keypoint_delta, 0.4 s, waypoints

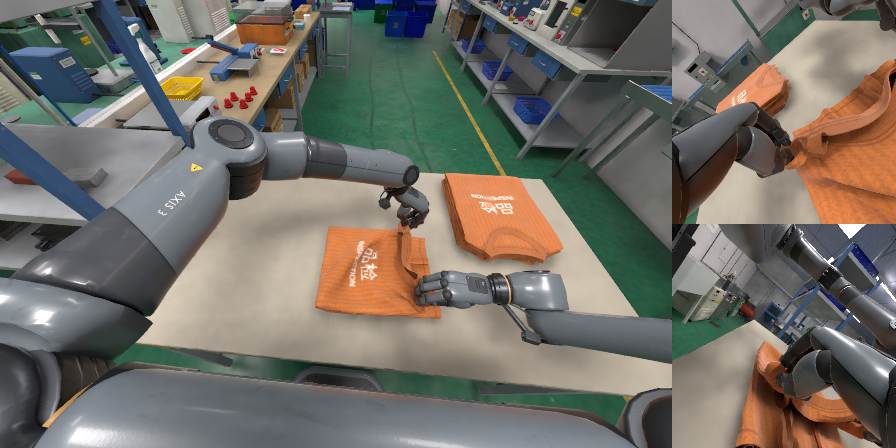R 212 534 184, -57 82 8, -81 -58 11, 0, tips 17 43 121, 25 58 125, 6 59 125, -13 51 121. L 218 536 419, 0 100 -1, -100 0 8, 0, tips 17 -43 121, 24 -57 124, 6 -54 124, -13 -51 121. Base. Head 5 52. Camera 612, 0 79 61, 100 0 0

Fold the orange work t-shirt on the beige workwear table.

R521524497500499502500499503t503521490i498481492m500490496r500500500 L519520497501501501501501501t503480490i499515494m500507497r500500500 B500500500 E499500
